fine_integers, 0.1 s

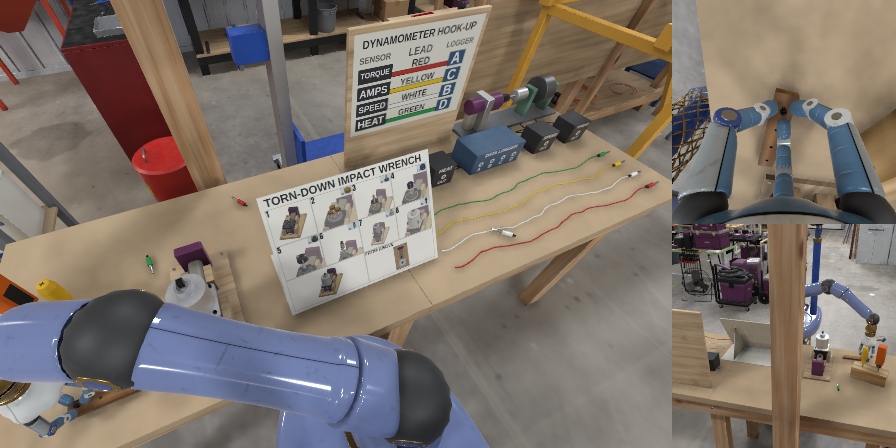R 330 544 31, 0 0 -100, 97 -25 0, 17, tips 0 -17 147, 14 9 146, -15 8 147. Base. Camera 11 121 732, 59 -25 -77, -39 -92 0
32951,54354,3056,24792,19246,-35,1743,0,-1670,14664,1442,851,14644,-1465,803,14675,0,0,0

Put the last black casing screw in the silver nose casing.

32954,54360,2972,24792,19247,-33,1612,0,-1416,14664,1245,759,14643,-1234,707,14682,-3,-9,0
